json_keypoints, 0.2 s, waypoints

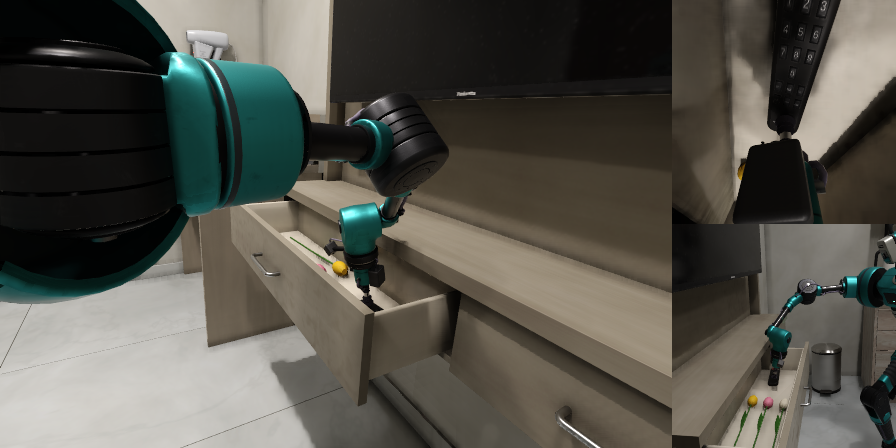R 590 -289 27, 15 -16 -98, -94 27 -19, 0. Camera -74 -389 398, 92 25 -29, 27 -96 5
{"arm": {"points": [571.4, -269.9, 144.4, 599.3, -291.7, 29.3, 580.4, -286.3, 25.4]}}

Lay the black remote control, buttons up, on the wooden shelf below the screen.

{"arm": {"points": [571.2, -270.1, 133.8, 599.8, -292.0, 18.9, 580.9, -286.6, 14.9]}}
